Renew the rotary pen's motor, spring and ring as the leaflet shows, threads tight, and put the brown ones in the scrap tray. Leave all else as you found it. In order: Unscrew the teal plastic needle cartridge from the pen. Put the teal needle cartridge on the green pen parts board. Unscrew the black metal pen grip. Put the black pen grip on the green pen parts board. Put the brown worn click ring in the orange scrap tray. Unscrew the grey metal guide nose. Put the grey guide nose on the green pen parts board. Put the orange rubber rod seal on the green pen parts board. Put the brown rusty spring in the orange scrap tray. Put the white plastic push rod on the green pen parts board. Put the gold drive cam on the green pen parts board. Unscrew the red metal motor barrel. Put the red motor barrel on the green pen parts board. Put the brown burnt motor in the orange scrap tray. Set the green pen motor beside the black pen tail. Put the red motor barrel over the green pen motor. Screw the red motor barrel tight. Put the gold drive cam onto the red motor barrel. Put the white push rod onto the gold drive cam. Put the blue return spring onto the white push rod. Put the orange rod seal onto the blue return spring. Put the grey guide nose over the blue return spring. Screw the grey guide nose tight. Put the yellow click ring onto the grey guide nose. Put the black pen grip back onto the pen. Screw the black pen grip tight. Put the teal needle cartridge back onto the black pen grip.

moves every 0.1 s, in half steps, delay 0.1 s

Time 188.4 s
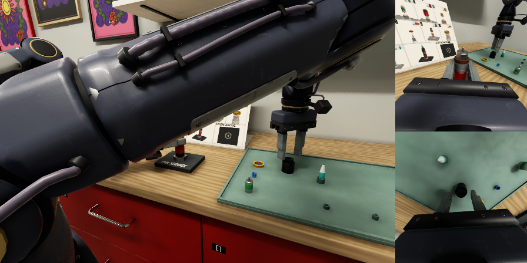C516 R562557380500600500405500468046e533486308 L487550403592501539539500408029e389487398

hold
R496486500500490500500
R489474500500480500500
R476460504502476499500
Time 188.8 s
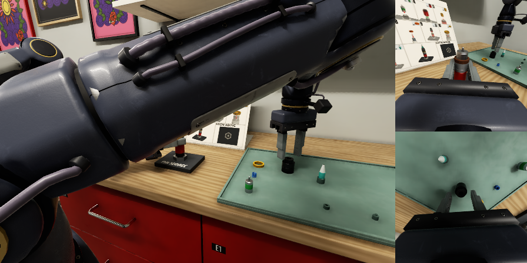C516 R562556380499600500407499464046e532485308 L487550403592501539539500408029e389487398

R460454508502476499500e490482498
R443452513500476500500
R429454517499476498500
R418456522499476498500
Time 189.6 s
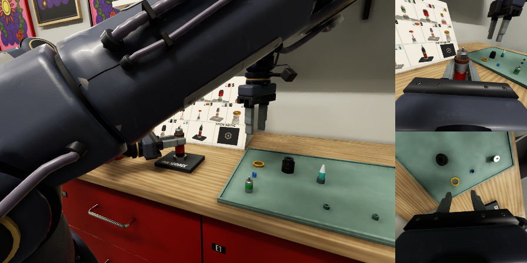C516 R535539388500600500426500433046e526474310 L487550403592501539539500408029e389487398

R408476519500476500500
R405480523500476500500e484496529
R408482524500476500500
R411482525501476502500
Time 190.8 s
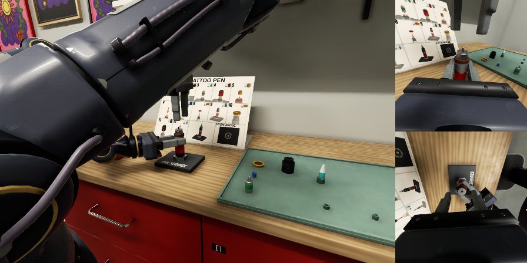C516 R484534401500600500471500404050e513473329 L487550403592501539539500408029e389487398

R494526500
R498534496
R498542496
R498540496
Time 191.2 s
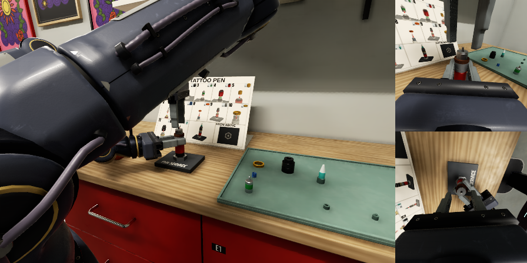C516 R483541402500600500475500403047e514475330 L487550403592501539539500408029e389487398

R497530497e509520505
R498514496
R499504498
hold
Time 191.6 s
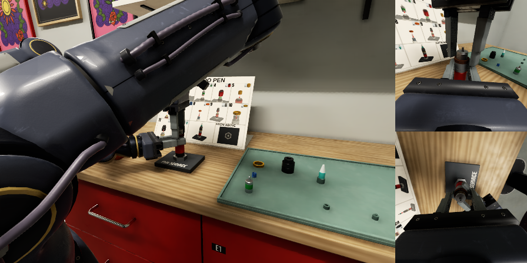C516 R483546401500600500475500403047e515478330 L487550403592501539539500408029e389487398

hold
hold
hold
R499498498
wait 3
R500500500
R500502500500500500497
hold
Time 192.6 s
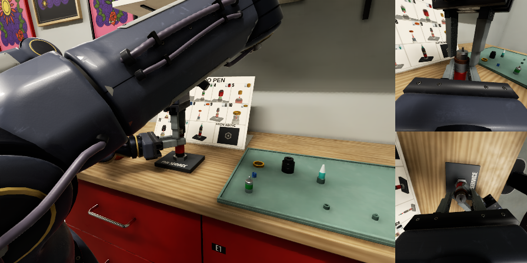C516 R484546402500600500475500403047e515478331 L487550403592501539539500408029e389487398

hold
hold
R497498499500500500497
hold
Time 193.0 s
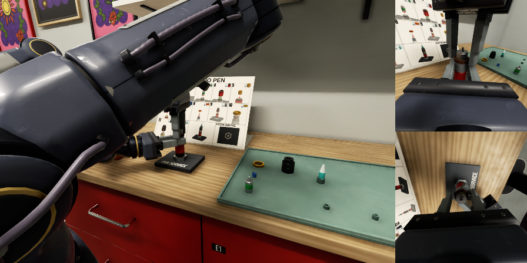C516 R484547402500600500475500403041e515478331 L487550403592501539539500408029e389487398

R499498498500498500497
hold
R499498498502500499497
hold
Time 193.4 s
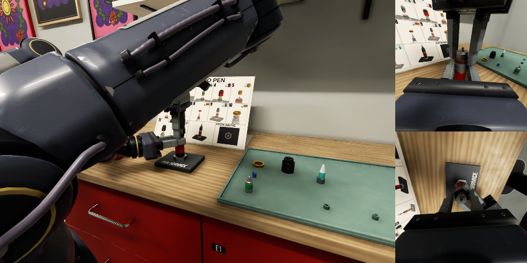C516 R484546402500600500475500403035e515478330 L487550403592501539539500408029e389487398

R497498499500500500497
hold
R497498499500500500497
hold
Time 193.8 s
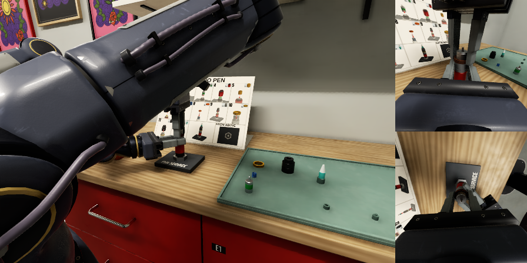C516 R484546402500600500475500403032e515478331 L487550403592501539539500408029e389487398

R499498498500500500497
R499498498500500500497
hold
R497498497500500500497
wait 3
R500494500
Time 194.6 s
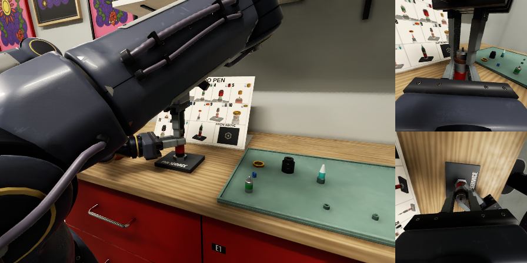C516 R483546401500600500475500403032e515478330 L487550403592501539539500408029e389487398

R500488500
R497480499
R497474499
R499472498
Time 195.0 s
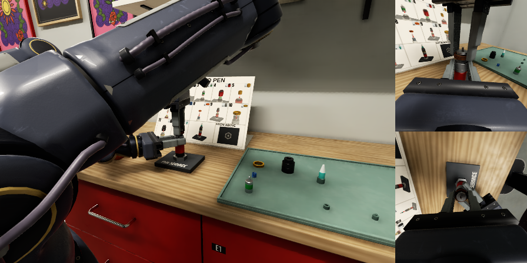C516 R483543402500600500475500403032e515476330 L487550403592501539539500408029e389487398

R501474497
R499476498500500500497
R499476498
R499480498
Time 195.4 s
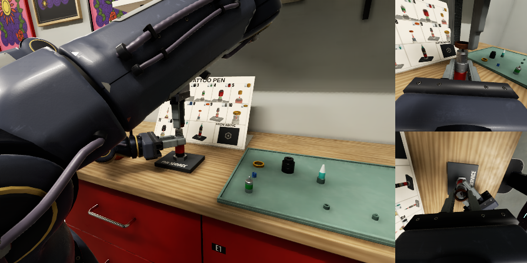C516 R484538402500600500475500403031e514474329 L487550403592501539539500408029e389487398

R497484499
hold
R499496498
hold
